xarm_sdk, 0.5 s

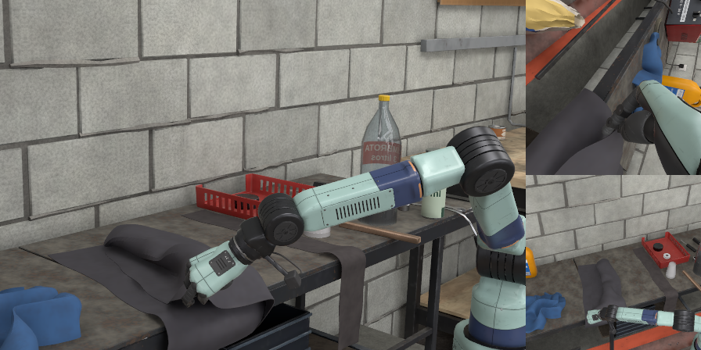R 698 197 952, 34 -63 -70, 76 62 -19, 0, tips -2 53 119, 20 36 120, 8 55 128, -10 43 56, -22 42 51. Camera 687 1647 1524, -7 -97 -22, -100 7 2
arm.set_servo_cartesian([698.2, 197.3, 951.9, -165.0, 43.5, 139.7])
arm.set_gripper_position(0)
arm.move_thumb(-2.4, 53.5, 118.6)
arm.move_index(19.5, 35.7, 119.5)
arm.move_middle(8.0, 55.4, 128.2)
arm.move_ring(-10.0, 43.5, 55.7)
arm.move_little(-22.0, 41.7, 50.9)

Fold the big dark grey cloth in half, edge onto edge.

arm.set_servo_cartesian([709.7, 202.5, 935.3, -164.5, 43.2, 140.1])
arm.move_thumb(18.8, 83.3, 102.5)
arm.move_index(17.8, 30.2, 115.6)
arm.move_middle(3.7, 30.2, 113.0)
arm.move_ring(-10.1, 43.7, 55.4)
arm.move_little(-21.3, 41.3, 51.4)
